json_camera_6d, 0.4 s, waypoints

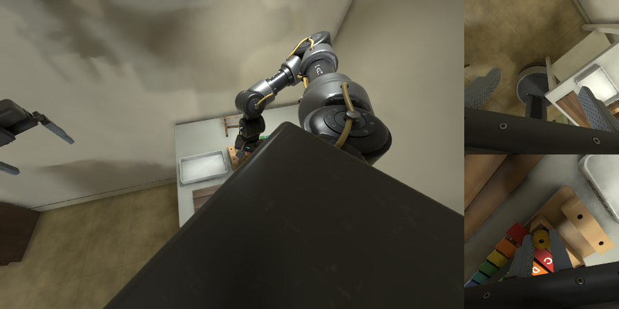R 70 10 723, 0 54 84, -96 -23 15, 23. L -473 -3 383, 0 54 84, 66 -63 41, 110. Base. Head -49 57. Camera 694, 0 -54 -84
{"right": {"position": [0.070, 0.010, 0.723], "rotation": [-0.274, 0.811, -0.517, -0.962, -0.230, 0.150], "gripper": 0.023}, "left": {"position": [-0.473, -0.003, 0.383], "rotation": [-0.752, -0.555, 0.356, 0.659, -0.633, 0.406], "gripper": 0.110}, "base": [0.000, 0.000, 0.000], "head": [-0.851, 1.001]}

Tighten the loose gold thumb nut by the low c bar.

{"right": {"position": [0.071, 0.010, 0.722], "rotation": [-0.889, 0.387, -0.246, -0.458, -0.747, 0.482], "gripper": 0.015}, "left": {"position": [-0.473, -0.003, 0.383], "rotation": [-0.752, -0.555, 0.356, 0.659, -0.633, 0.406], "gripper": 0.110}, "base": [0.000, 0.000, 0.000], "head": [-0.849, 1.001]}
